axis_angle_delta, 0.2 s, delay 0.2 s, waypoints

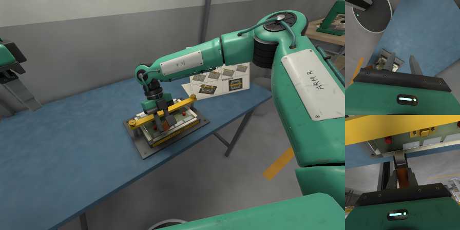R 489 -48 975, -46 -20 -86, 40 -92 0, 28. L 422 262 1203, 0 0 -100, 65 76 0, 41. Base. Head -10 45. Camera 131 -14 1397, 70 -12 -71, -17 -98 0

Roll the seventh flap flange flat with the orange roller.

right position: 2.5 1.1 -0.4; rotation: -0.41 0.91 0.00 14.6; gripper: 0.0
left position: 0.2 0.1 -0.1; rotation: -0.28 0.83 0.49 0.6
base: -0.1 0.0 0.0
head: 0.1 0.0
